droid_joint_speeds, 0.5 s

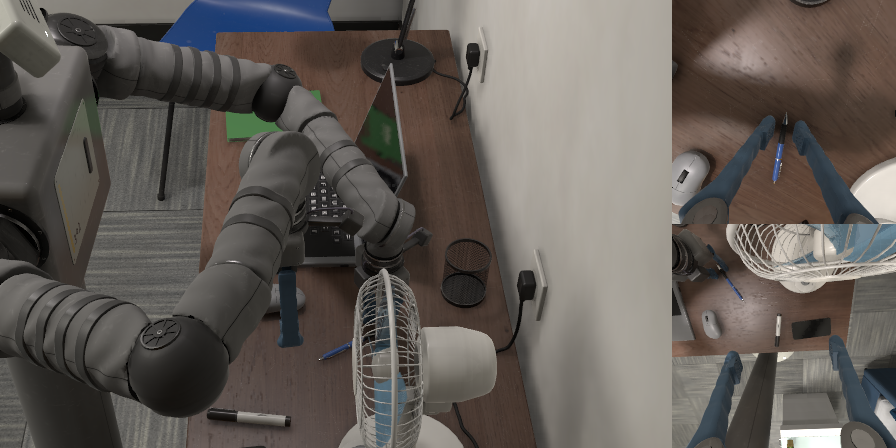R joints 114 38 -99 122 -103 103 -141, 400 -115 321, 0 0 -100, 19 -98 0, 124. L joints 63 25 -80 86 99 -104 125, 541 100 27, -1 0 -100, 55 -84 -1, 27. Camera 493 -1071 1406, -2 72 -70, 100 4 1

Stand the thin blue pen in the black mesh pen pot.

[0.00, 0.00, 0.00, 0.00, 0.00, 0.00, 0.00, 0.00, -0.03, -0.01, 0.00, -0.03, -0.04, 0.04, -0.03, 0.78]
